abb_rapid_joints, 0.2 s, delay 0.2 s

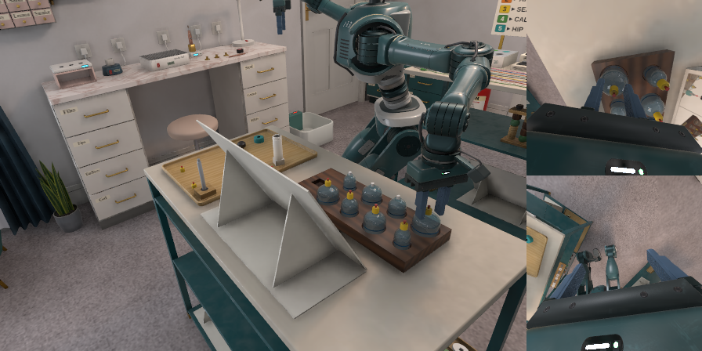R joints 113 52 -77 105 -67 115 -120, 389 -235 337, 0 0 -100, 0 -100 0, 110. L joints 91 134 -97 71 -89 84 -131, -30 741 85, 0 0 -100, 93 36 0, 35. Torso joints 335. Base. Camera 185 1397 558, 18 -85 -50, -98 -16 -9
T_ROB_R: MoveAbsJ [112.6,51.7,-77.4,105.3,-66.6,114.6,-119.6], vmax, fine, tool0;
T_ROB_R: g_MoveTo 110.0;
T_ROB_L: MoveAbsJ [90.7,133.8,-96.9,71.5,-88.6,83.7,-131.0], vmax, fine, tool0;
T_ROB_L: g_MoveTo 35.1;
Set_torso [334.6];
Set_base [0.0,0.0,0.0];

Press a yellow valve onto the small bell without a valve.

T_ROB_R: MoveAbsJ [112.6,51.7,-77.4,105.3,-66.7,114.5,-119.7], vmax, fine, tool0;
T_ROB_L: MoveAbsJ [85.1,133.9,-88.9,75.7,-86.3,88.4,-126.9], vmax, fine, tool0;
Set_base [-0.1,-0.1,0.0];
